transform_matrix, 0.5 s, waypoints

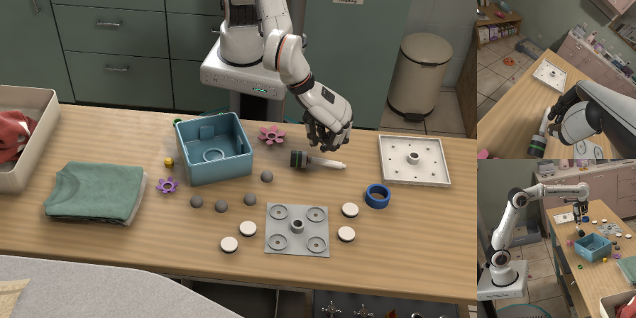R 557 377 93, 0 -8 -100, -11 99 -8, 5, tips 21 51 177, 34 76 178, 9 77 178, -14 57 93, -31 55 84. Camera 1607 500 1087, -66 -22 -72, -32 95 1
matrix: -0.994 -0.110 0.005 0.557 -0.110 0.991 -0.075 0.377 0.003 -0.076 -0.997 0.093; gripper: 0.005; thumb: 0.021 0.051 0.177; index: 0.034 0.076 0.178; middle: 0.009 0.077 0.178; ring: -0.014 0.057 0.093; little: -0.031 0.055 0.084

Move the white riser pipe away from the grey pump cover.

matrix: -0.992 0.124 0.010 0.553 0.123 0.989 -0.078 0.382 -0.019 -0.076 -0.997 0.089; gripper: 0.037; thumb: 0.022 0.038 0.177; index: 0.034 0.095 0.178; middle: 0.009 0.096 0.178; little: -0.030 0.055 0.084
